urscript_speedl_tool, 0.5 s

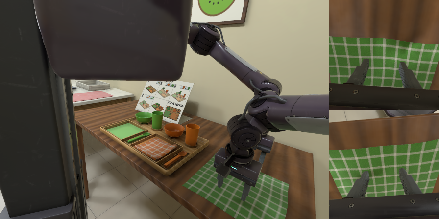R 228 365 379, 12 98 13, -76 0 65, 60. L 356 364 523, 0 100 -1, 75 0 -66, 60. Base. Camera 415, 2 31 95, 100 -7 0

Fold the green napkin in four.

speedl(in_tool([0.009, 0.000, 0.055, 0.00, 0.00, 0.00]), a=5) # right
rq_move(116) # right
speedl(in_tool([0.000, -0.003, 0.054, 0.00, 0.00, 0.00]), a=5) # left
rq_move(117) # left
set_base([0.000, 0.000, 0.000])
